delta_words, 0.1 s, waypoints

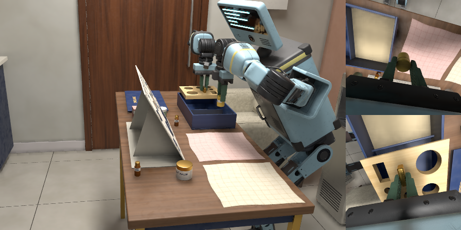R 173 468 1642, 0 100 0, -98 0 -19, 13. L 221 428 1371, 0 100 0, 18 0 -98, 31. Base. Camera 589, 1 35 94, 100 -4 0

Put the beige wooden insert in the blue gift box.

R right 1 down 7 near 7 tipaway 0 close 12 L right 0 tipaway 1 close 6 B500500500
